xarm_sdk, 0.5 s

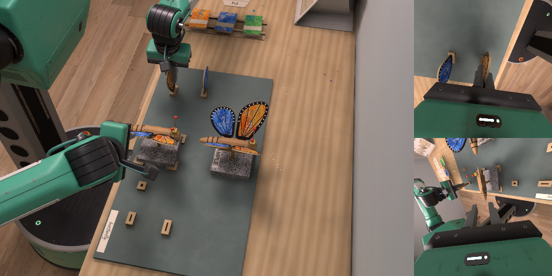R 414 -277 221, -6 71 -70, 2 -71 -71, 26. L 393 69 75, 0 6 -100, -100 -6 0, 2. Camera 738 -798 1015, -17 58 -80, 97 26 -1
right.set_servo_cartesian([414.1, -277.5, 221.3, -134.8, 1.7, 3.3])
right.set_gripper_position(202)
left.set_servo_cartesian([392.5, 68.7, 75.2, 180.0, 3.6, -86.3])
left.set_gripper_position(18)

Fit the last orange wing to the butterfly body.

right.set_servo_cartesian([414.2, -277.5, 221.3, -134.9, 1.6, 3.3])
left.set_servo_cartesian([393.8, 65.0, 107.3, 179.0, 3.0, -83.8])
left.set_gripper_position(4)
